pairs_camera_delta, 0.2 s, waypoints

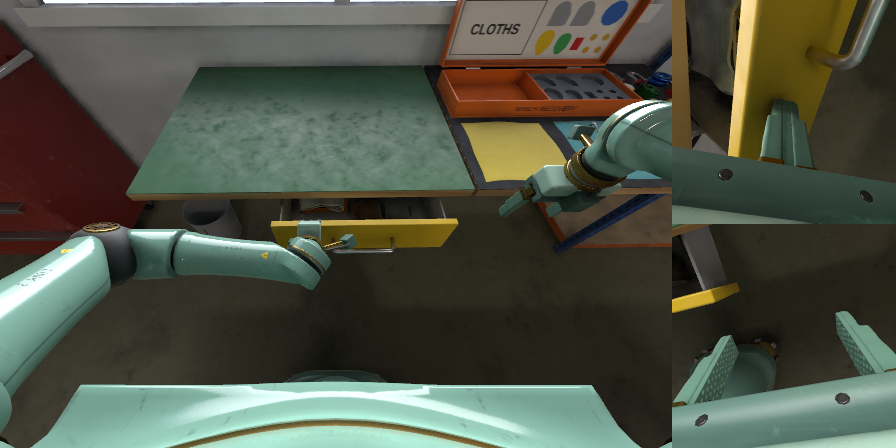R 401 -28 503, 0 42 91, 100 0 0, 90. L -56 34 620, 0 -16 99, 0 99 16, 0. Base. Head 0 57. Camera 1280, 0 -54 -84

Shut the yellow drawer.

R: position x=+0 y=+0 z=+1 rotation rx=-0.1 ry=+0.0 rz=+0.0 | L: position x=+1 y=-16 z=+12 rotation rx=+2.0 ry=+0.0 rz=+0.0 | base forward=+0 left=+0 turn_left=+0.0 | head pan=+0.2 tilt=-0.1
